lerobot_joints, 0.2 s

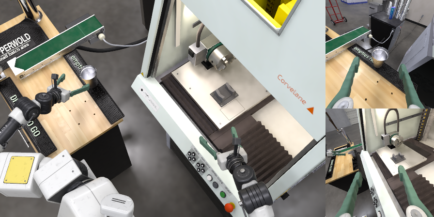R joints 120 25 -68 100 -54 3 -80, 600 83 429, 27 81 -51, 95 -32 -1, 114. L joints 124 140 -102 125 -34 -17 -89, 297 772 190, 71 40 -57, 49 -87 0, 124. Torso joints 494. Camera 153 -231 1776, 23 36 -90, 81 -58 -2
{"right_j1.pos": 120.2, "right_j2.pos": 24.5, "right_j3.pos": -68.4, "right_j4.pos": 99.7, "right_j5.pos": -53.9, "right_j6.pos": 2.6, "right_j7.pos": -79.7, "right_grip.pos": 92, "left_j1.pos": 123.9, "left_j2.pos": 140.4, "left_j3.pos": -101.6, "left_j4.pos": 124.7, "left_j5.pos": -34.0, "left_j6.pos": -17.0, "left_j7.pos": -89.4, "left_grip.pos": 100, "t1.pos": 493.8}

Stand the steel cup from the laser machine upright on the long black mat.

{"done": true}
